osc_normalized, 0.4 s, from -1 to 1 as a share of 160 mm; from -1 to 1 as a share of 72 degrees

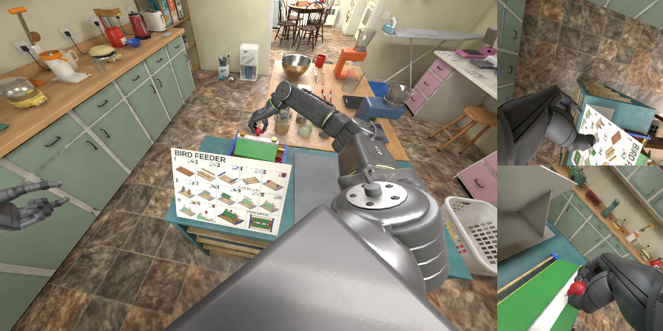R 560 -409 198, 0 0 -100, 65 76 0, 22, tips 12 22 104, 17 56 105, 3 57 105, -11 51 102, -24 52 91. L 505 201 355, 22 -89 -40, 2 -41 91, 25, tips 13 -13 105, 13 -66 106, 6 -37 62, -8 -34 56, -18 -33 50. Base. Head -35 52. Camera 116 -44 686, 50 -35 -79, -57 -82 0

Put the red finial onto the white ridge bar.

[-0.003, 0.004, -0.019, 0.000, 0.000, 0.000, 0.84, 0.000, 0.000, 0.000, 0.000, 0.000, 0.000, 0.000, 0.000, 0.000, 0.000, 0.000, 0.000, 0.000, 0.000, 0.000, 0.000, 0.000, 0.000, 0.000, 0.000, 0.000, 0.37, 0.000, 0.000, 0.000, 0.000, 0.000, 0.000, 0.000, 0.000, 0.000, 0.000, 0.000, 0.000, 0.000, 0.000, 0.000, 0.000, 0.000, 0.000, 0.000, 0.000]
